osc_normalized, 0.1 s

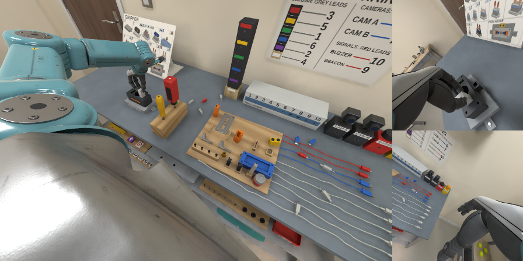R 369 -449 405, 0 0 -100, 100 0 0, 96, tips 15 -12 123, 21 106 124, 4 106 125. L 340 680 111, -2 -1 -100, 23 -97 1, 11, tips 15 -33 124, 21 -59 125, 4 -59 125. Base. Head 45 52. Camera 98 53 570, 43 43 -79, 71 -71 0

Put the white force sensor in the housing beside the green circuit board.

[0.000, 0.000, 0.000, 0.000, 0.000, 0.000, -1.00, 0.000, 0.000, 0.000, 0.000, 0.000, 0.000, 0.000, 0.000, 0.000, -0.002, 0.002, -0.010, 0.000, 0.000, 0.000, 1.00, 0.000, 0.000, 0.000, 0.000, 0.000, 0.000, 0.000, 0.000, 0.000, 0.000, 0.000, 0.000, 0.000, 0.000]
